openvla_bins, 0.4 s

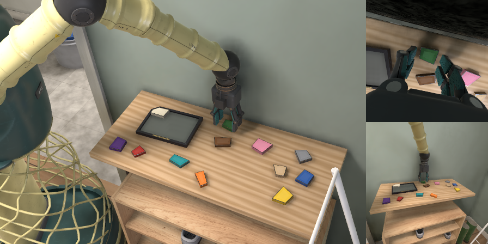R 147 -5 1457, 10 70 70, 84 32 -44, 57. Base. Camera 1076, -10 -70 -71

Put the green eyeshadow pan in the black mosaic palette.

129 134 135 128 128 128 129 128 128 128
